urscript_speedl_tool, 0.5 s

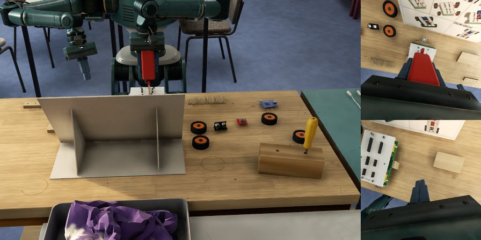R -348 696 1398, 22 91 -36, -85 0 -52, 0. L -108 607 1282, 0 100 0, -100 0 -6, 42. Base. Camera 844, 0 54 84, 100 0 0

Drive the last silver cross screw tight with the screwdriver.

speedl(in_tool([0.000, 0.000, 0.000, 0.00, 0.00, 0.00]), a=5) # right
rq_move(244) # right
speedl(in_tool([-0.001, -0.016, 0.015, 0.00, 0.00, 0.00]), a=5) # left
rq_move(181) # left
set_base([0.000, 0.000, 0.000])
